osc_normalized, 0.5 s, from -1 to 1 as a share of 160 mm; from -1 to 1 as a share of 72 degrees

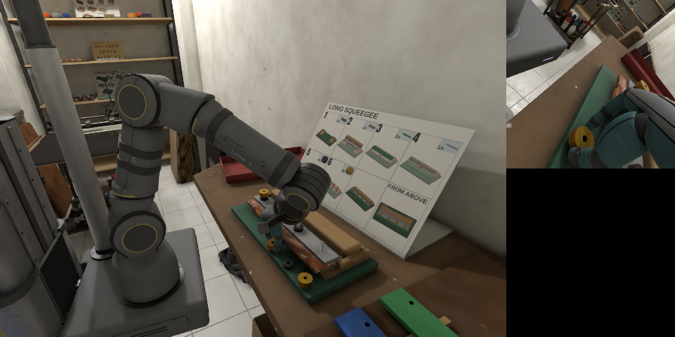R 338 -70 886, 0 0 -100, -9 100 1, 13, tips 14 21 104, 13 55 105, 6 38 53. Base. Camera 176 -522 1280, 24 88 -40, 96 -29 -5

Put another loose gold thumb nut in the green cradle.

[-0.002, -0.004, -0.004, 0.000, 0.000, -0.014, 0.56, -0.005, -0.079, 0.015, -0.008, 0.073, 0.021, 0.000, 0.000, 0.000, 0.000, 0.000, 0.000]
